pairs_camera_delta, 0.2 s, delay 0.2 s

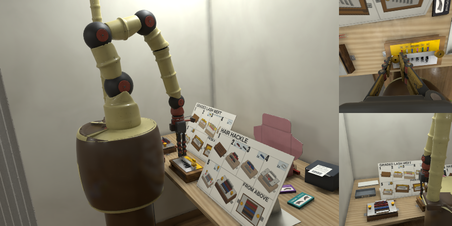R 61 208 1464, 9 96 25, 33 21 -92, 23. Base. Camera 662, -9 -96 -25

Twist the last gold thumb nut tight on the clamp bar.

position x=+1 y=+2 z=+2 rotation rx=+1.8 ry=+21.6 rz=+5.6 grip=-23
